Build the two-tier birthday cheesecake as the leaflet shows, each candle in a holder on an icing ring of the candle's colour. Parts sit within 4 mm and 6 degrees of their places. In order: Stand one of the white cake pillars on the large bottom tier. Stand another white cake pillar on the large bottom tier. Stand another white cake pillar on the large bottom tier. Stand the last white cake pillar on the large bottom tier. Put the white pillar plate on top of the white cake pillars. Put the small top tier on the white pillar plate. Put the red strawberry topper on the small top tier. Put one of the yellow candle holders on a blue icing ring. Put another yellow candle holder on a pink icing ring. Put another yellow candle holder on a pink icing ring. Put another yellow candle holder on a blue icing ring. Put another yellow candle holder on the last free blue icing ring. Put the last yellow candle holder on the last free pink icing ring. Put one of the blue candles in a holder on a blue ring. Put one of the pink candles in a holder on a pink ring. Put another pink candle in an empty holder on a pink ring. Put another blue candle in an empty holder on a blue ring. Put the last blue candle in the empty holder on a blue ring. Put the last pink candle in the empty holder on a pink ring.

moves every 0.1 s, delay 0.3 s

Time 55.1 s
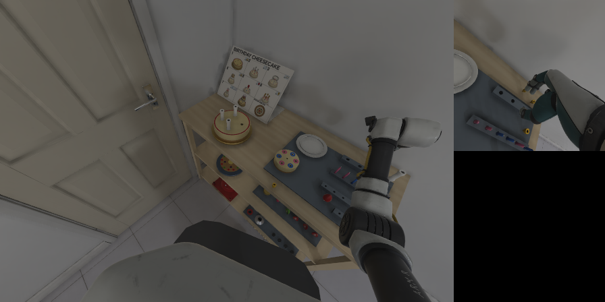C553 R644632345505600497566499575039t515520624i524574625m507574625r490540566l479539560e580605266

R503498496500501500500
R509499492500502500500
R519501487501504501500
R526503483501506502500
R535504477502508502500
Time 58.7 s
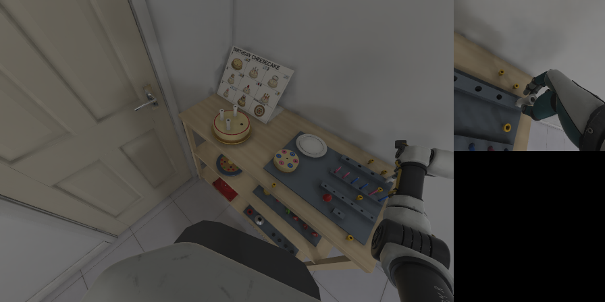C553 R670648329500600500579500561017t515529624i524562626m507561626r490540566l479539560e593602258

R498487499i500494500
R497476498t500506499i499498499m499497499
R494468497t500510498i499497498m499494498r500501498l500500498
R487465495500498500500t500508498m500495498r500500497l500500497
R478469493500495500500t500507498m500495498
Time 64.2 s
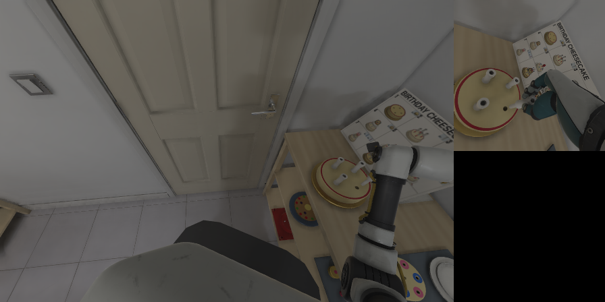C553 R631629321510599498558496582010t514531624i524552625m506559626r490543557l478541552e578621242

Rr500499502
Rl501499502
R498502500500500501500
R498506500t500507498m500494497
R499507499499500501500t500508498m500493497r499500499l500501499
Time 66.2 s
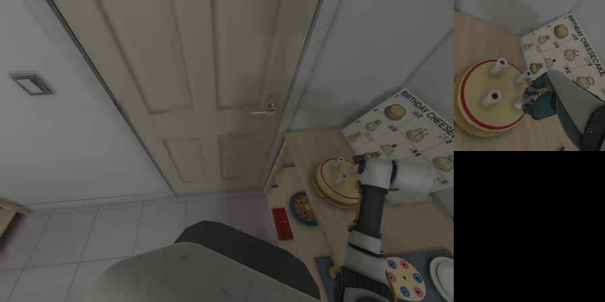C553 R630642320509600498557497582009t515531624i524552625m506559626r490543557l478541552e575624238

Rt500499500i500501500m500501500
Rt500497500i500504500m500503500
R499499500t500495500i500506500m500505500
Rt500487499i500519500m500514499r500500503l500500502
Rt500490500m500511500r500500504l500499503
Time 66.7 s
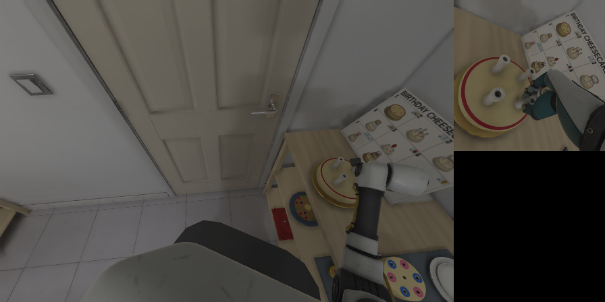C553 R630645320509600498557497582012t514530625i524553625m507560626r490543557l478541552e574625237

Rt501496500m500507499r500498506
Rm500501500r500500504l501497504
Rr500500502l501498503
Rr500500502l501499503
Rt500501500
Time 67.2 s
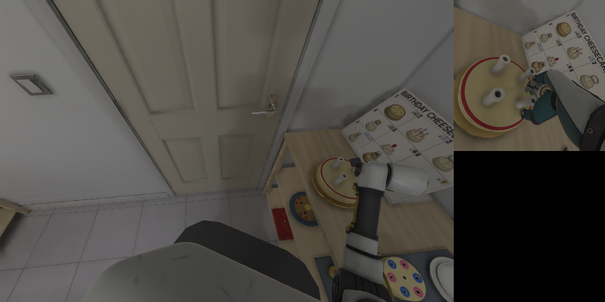C553 R630645320509600498557497582038t515520624i524572625m507573625r490542562l478540555e574625237

R498497499l500500502
R498493499r500499501
R499488499r500499501
R500479499
R500473498r500499501
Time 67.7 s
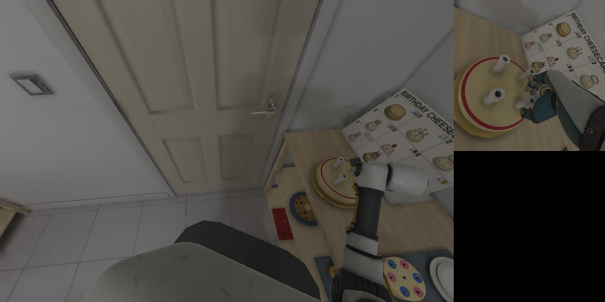C553 R629645320509600498557497582036t515521624i524572625m507572625r490541564l479539559e574625236

R500473497499501499500
R501479497498501499500l500501500
R500488498499501499500
hold
R499498499
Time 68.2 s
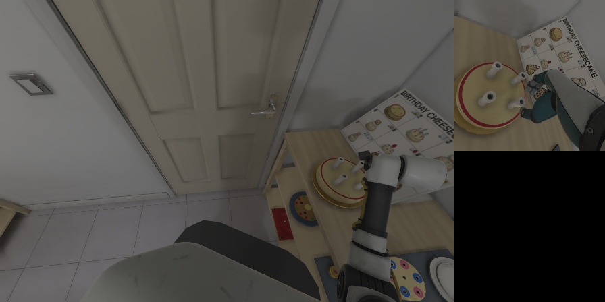C553 R630634319510599497557497582036t515522624i524572625m507572625r490540566l479538559e576623238

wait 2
Rt500499500i500502501m500499499
Rt500492501i499510502m499490494
Rt500480502i496522502m498478479
Rt500472500i496528499m499473460
Rt500474497i494523496m501481460
Ri494512496
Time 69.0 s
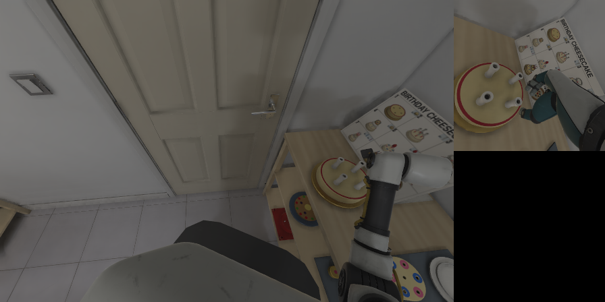C553 R630633319511599496558497582040t515518625i523578627m506567622r490540566l478539559e577623239

Ri496504498m501500488
Rm500501494
hold
R499498499499500500500t500508501i500496500
R501499497498501499500t500516500i500489500
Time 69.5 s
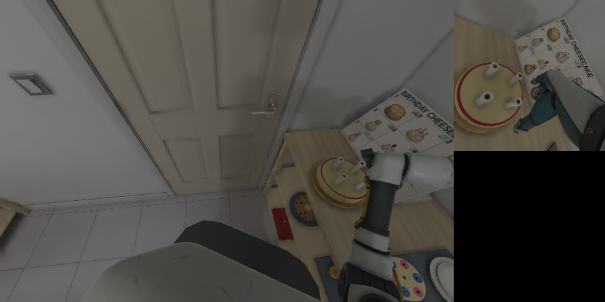C553 R630633319511599496558497582069t515488623i515602625m506543577r490540566l478539559e577623239

R503501493497502498500t500516498
R508504486494504496500t500513493
R513506479491506494500t500514484i499492489
R517509474489508492500i500488482
R519511471487509491500t501512490i501489484
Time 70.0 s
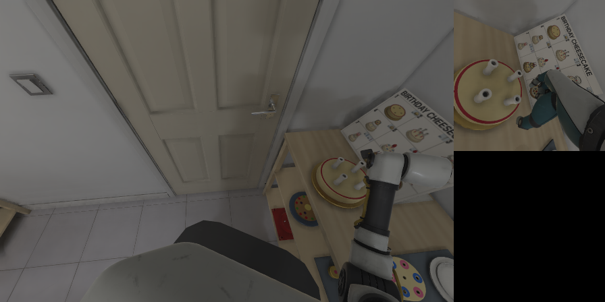C553 R632633316512599493559498581048t515504622i516590626m506544574r490540566l478539559e577623239

R520513469486509490500t501510496i501491491
R521512468486509490500t501506499i501496499
R521512469486509490500t500503498i501495498m500500499r500500499
R521512469485509490500t500499500i501496500m500499500r500501500
R521512469485509490500t500501500i500496500
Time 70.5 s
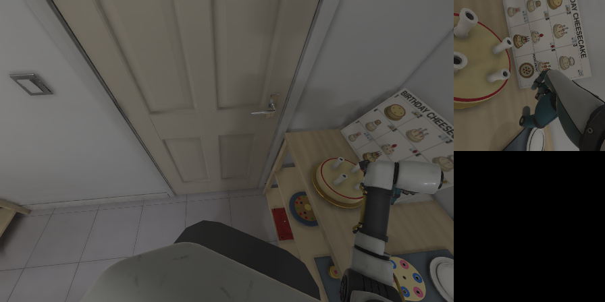C553 R642639302524592470571505571023t517522607i516575608m506544574r490540566l478539559e578623236

R521511468486510490500m500500501r500500501
R522511468486510490500t500502499i500497499
R522512468486509491500t501508498i502492497m500500497r500500498l501500498
R522512470486509491500t500500499i500498499m500500499r500500499l501500500
R522513469486509490500t500499501i499502501m500500501r500500501
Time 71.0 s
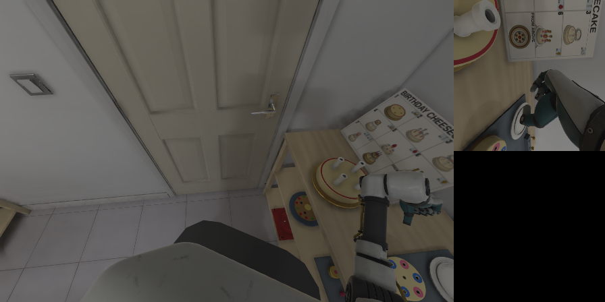C553 R654645284531576443583508555018t517523607i517570608m506543574r490540566l478539559e579624233

R523513470486509490500t500497501i499504502m500500502r500500501
R523513469486509490500l500500501
R521511471487508491500
R519511472488507492500
R514508478491506494500
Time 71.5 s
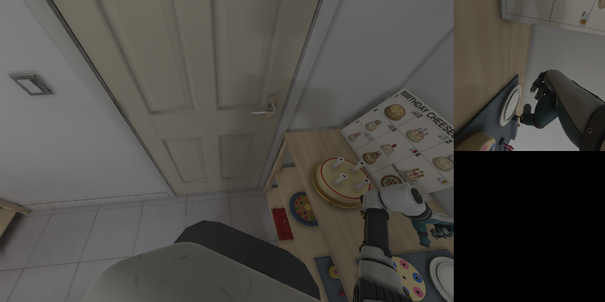C553 R667652267530554421592505539016t517525606i517569608m506543574r490540566l479539559e582622232

R508505486494504496500
R503501493
R499499498499500499500
R498498499
hold
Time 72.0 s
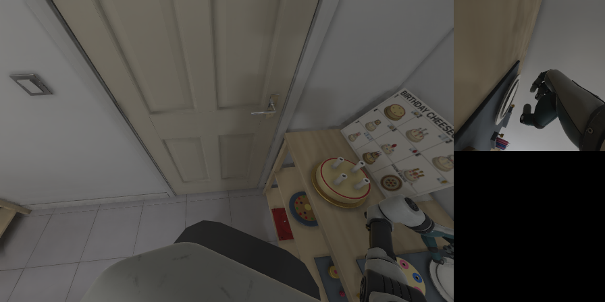C553 R675657256526537411596501528016t517525606i517569608m506543574r490540566l479539560e586619236

hold
hold
R499498500
R500498501
hold
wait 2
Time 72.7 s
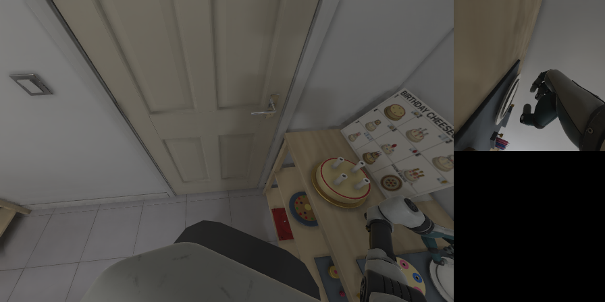C553 R675657256527536411596500529016t517525606i517569608m506543574r490540566l479539560e586619236

R498498501501499501500
R497498503502497502500
R497496506504494504500
R496495509506491506500
R495494512508488508500
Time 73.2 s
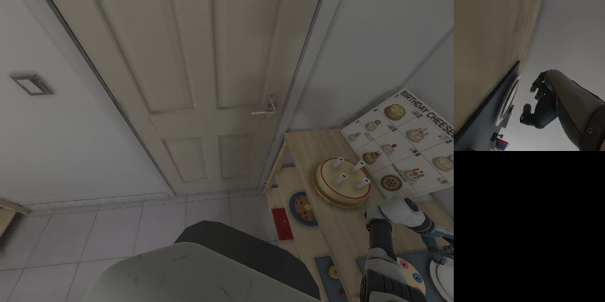C553 R675657256527537411596501529016t517525606i517569608m506543574r490540566l479539560e586619236

R494494513509487509500
R495494514510486509500
R495494514510486509500
R495494514509486510500
R494494514509486510500
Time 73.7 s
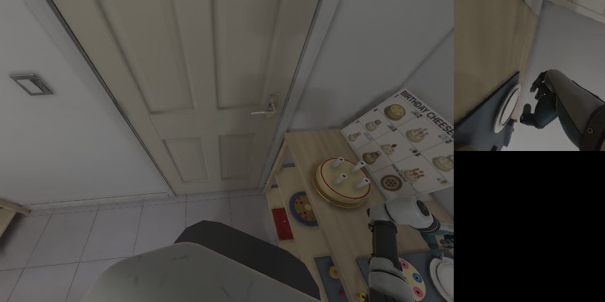C553 R673656263537552423588508547016t517525606i517569608m506543574r490540566l479539560e585621227

R495494514510486510500
R495494514510486510500
R495494514510486510500
R496494514510486510500
R496494514510486510500
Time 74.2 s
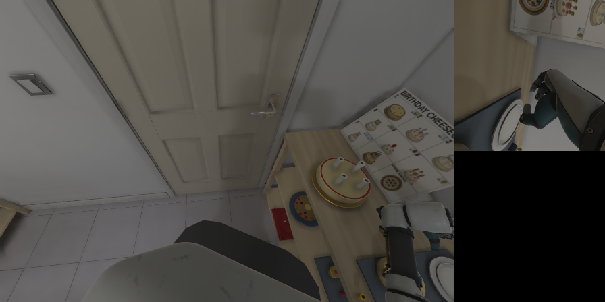C553 R672654271543570444571512570016t517525606i517569608m506543574r490540566l479539560e588620217

R496494514510486509500
R496494514510486509500
R496495514509487510500
R497495514509487510500
R497495513509488509500
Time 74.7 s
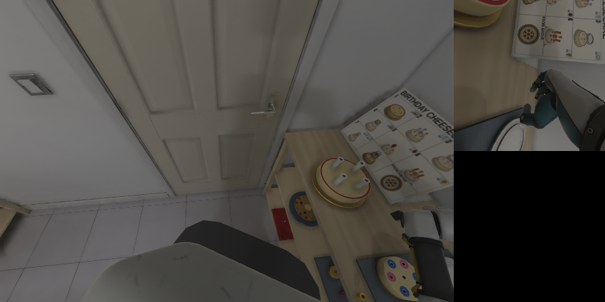C553 R670653279541585468549509587016t517525606i517569608m506543574r490540566l479539560e596614207

R497495510507491507500
R497496507505493504500
R498497504503496502500
hold
hold
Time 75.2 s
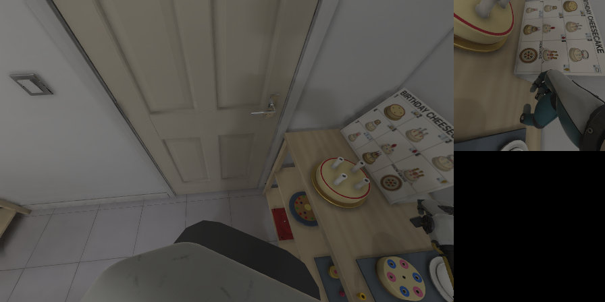C553 R668651286532594488530502596016t517525606i517569608m506543574r490540566l479539560e603605201

hold
hold
hold
R499499500
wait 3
B498499496
B492494483
B485488466
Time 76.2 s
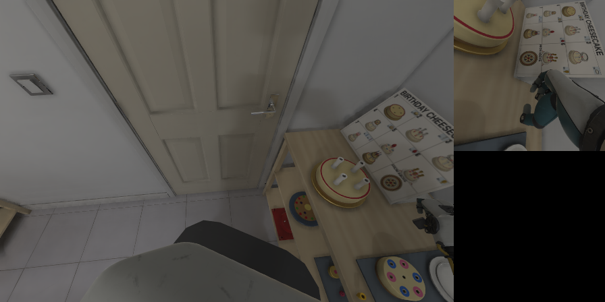C553 R668651287532594490527501596016t517525606i517569608m506543574r490540566l479539560e604604201

B477483451
B472481442
B470479438
R497497500500500500500 B472480440
B476483449
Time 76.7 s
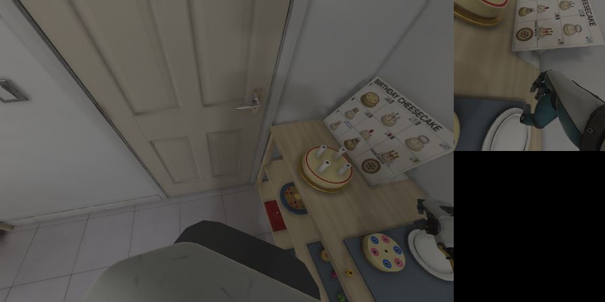C553 R668652285532594490527501596016t517525606i517569608m506543574r490540566l479539560e604604202

B482487461
B491493479
hold
hold
hold
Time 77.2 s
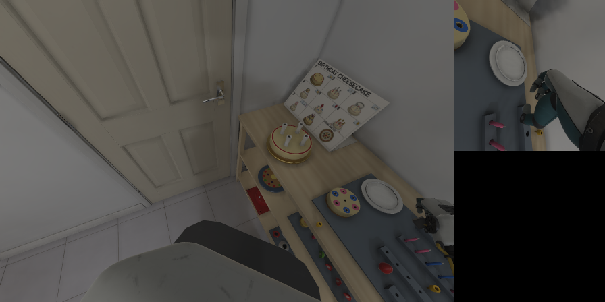C553 R667651288531594491527500596016t517525606i517569608m506543574r490540566l479539560e603604204

hold
R500499497
hold
hold
hold
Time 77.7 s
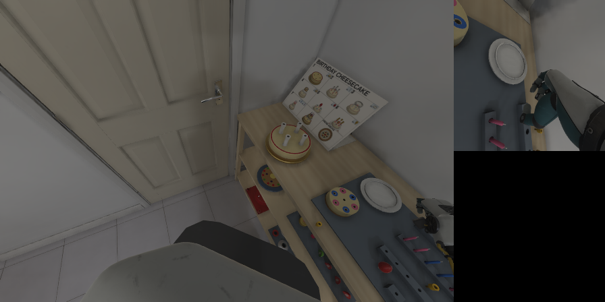C553 R668651287531594490527501596016t517525606i517569608m506543574r490540566l479539560e604604200

hold
hold
R499499501501499501500
R499500503502497502500
R498502505504494503500
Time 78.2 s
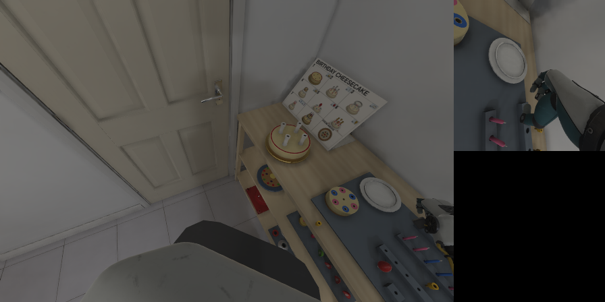C553 R668651287531594490527501596016t517525606i517569608m506543574r490540566l479539560e604604201

R497505508505492505500
R497508510506490507500
R496510512508488508500
R496510512509487509500
R497509512509487509500
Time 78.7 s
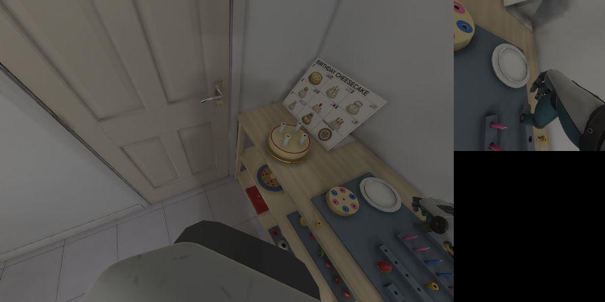C553 R667654290526597498519497598016t517525606i517569608m506543574r490540566l479539560e605603201

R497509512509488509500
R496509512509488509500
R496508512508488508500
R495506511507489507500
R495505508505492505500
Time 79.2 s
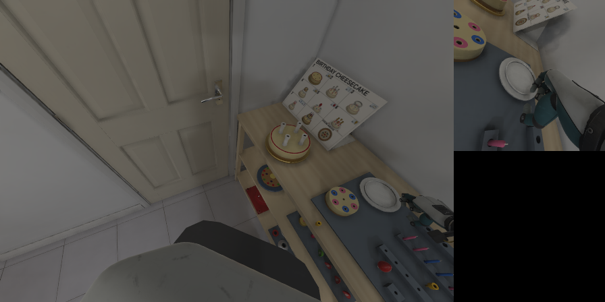C553 R665660297509598517498483599016t517525606i517569608m506543574r490540566l479539560e607602209

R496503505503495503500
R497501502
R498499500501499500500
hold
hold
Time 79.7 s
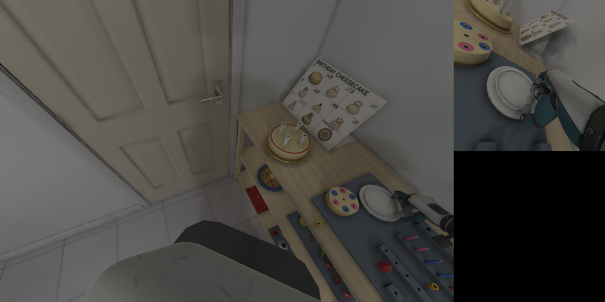C553 R663664301496596527486473595016t517525606i517569608m506543574r490540566l479539560e608601221

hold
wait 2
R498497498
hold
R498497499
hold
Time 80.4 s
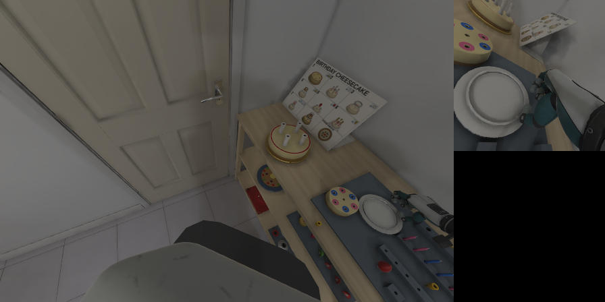C553 R663664301496596528485472595016t517525606i517569608m506543574r490540566l479539560e608601222

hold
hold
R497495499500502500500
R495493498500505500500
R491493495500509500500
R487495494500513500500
